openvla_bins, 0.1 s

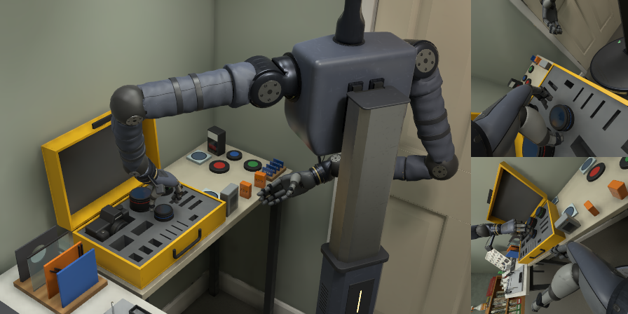R 120 114 1960, -62 48 -63, -69 7 72, 96, tips 15 -12 123, 21 106 124, 4 106 125, -13 107 122, -28 104 102. L -217 140 1970, -15 75 64, -78 31 -55, 69, tips 15 -4 124, 24 -88 125, 6 -88 125, -10 -40 65, -22 -39 58. Base. Camera 1290, 3 -85 -53

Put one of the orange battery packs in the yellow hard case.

128 128 128 128 128 128 255 128 128 128 128 128 128 128 128 128 128 128 128 128 128 128 128 128 128 128 128 128 179 128 127 128 128 129 128 128 129 128 128 128 128 128 128 128 128 128 128
